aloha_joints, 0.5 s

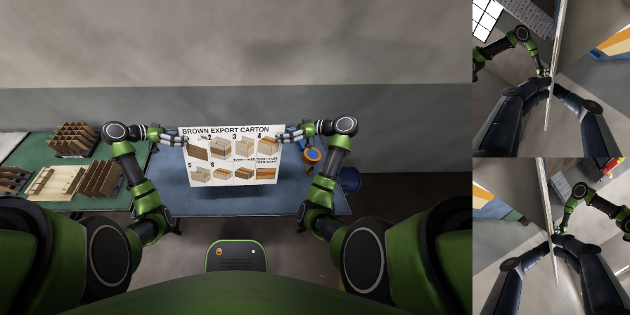R joints 22 19 108 62 -102 -128, 525 -180 388, -16 96 -21, -87 -4 50, 0, tips 0 -7 144, 12 7 146, -12 8 146. L joints 27 17 112 63 -103 -127, 508 204 391, -9 -97 -22, 87 3 -50, 0, tips 0 7 144, 12 -6 146, -12 -8 146. Torso joints 696. Base. Head 0 57. Camera 101 -4 889, 54 0 -84, 0 -100 0
[0.480, 0.292, 1.951, 1.102, -1.798, -2.212, 0.00, 0.000, 0.007, 0.144, 0.012, -0.006, 0.146, -0.012, -0.008, 0.146, 0.392, 0.332, 1.885, 1.088, -1.778, -2.233, 0.00, 0.000, -0.007, 0.144, 0.012, 0.007, 0.146, -0.012, 0.008, 0.146, 0.696, 0.000, 0.000, 0.000, 0.000, 0.996]

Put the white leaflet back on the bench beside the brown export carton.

[0.482, 0.295, 1.946, 1.102, -1.799, -2.213, 0.00, 0.000, -0.012, 0.133, 0.012, 0.010, 0.137, -0.012, 0.008, 0.138, 0.390, 0.333, 1.884, 1.085, -1.778, -2.231, 0.00, 0.000, 0.013, 0.133, 0.012, -0.009, 0.138, -0.012, -0.010, 0.137, 0.696, -0.023, -0.025, 0.006, 0.003, 0.996]
